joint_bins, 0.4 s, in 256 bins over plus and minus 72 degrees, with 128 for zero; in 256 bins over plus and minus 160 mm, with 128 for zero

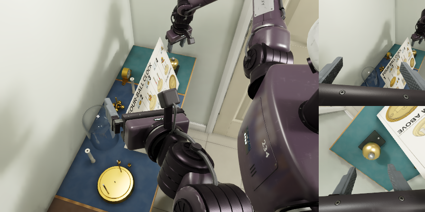R joints 16 113 -56 95 -44 9 144, 295 -660 188, 10 -18 -98, 82 57 -3, 60. L joints 86 43 -42 132 -64 -3 -77, 402 -48 592, 42 -83 -36, -90 -34 -27, 110. Torso joints 850. Base. Camera 347 255 1017, 2 -57 -82, -100 -3 0

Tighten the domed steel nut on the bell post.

128 128 128 128 128 128 128 138 128 128 128 128 128 128 128 255 128 128 128 128
